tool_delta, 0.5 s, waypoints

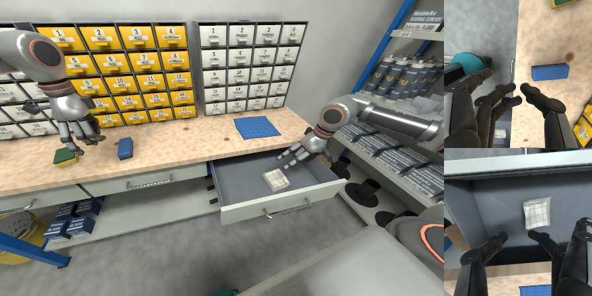R 332 445 424, -6 99 10, -97 -3 -25, 34, tips 0 -27 145, 23 99 133, 0 25 147, -23 103 129. L -408 292 374, 0 100 0, -24 0 97, 7, tips 0 13 145, 23 -51 147, 0 -11 147, -23 2 139. Base. Camera 1304, 0 66 75, 100 0 0

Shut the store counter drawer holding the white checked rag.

R599447475504478499501t500500500i500504497m500500500r500500500 L500500500500500500501t500499499i500500500m500500500r500499500 B500500500
